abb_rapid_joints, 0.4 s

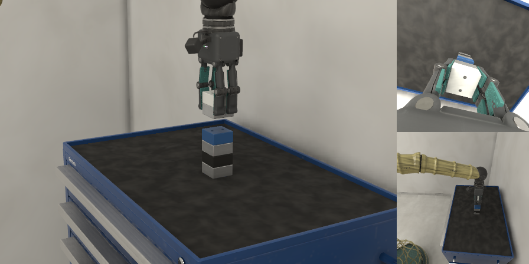R joints 136 -3 -24 74 20 -68 21, 874 -384 155, -1 0 -100, 71 71 -1, 47. Torso joints 598. Camera -326 -691 456, 92 27 -28, 28 -96 0
MoveAbsJ [136.3,-3.3,-24.5,73.6,20.2,-67.6,20.7], vmax, fine, tool0;
g_MoveTo 47.5;
Set_torso [598.3];

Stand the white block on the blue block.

MoveAbsJ [135.6,-3.3,-24.1,74.1,20.3,-66.4,20.7], vmax, fine, tool0;
g_MoveTo 34.0;
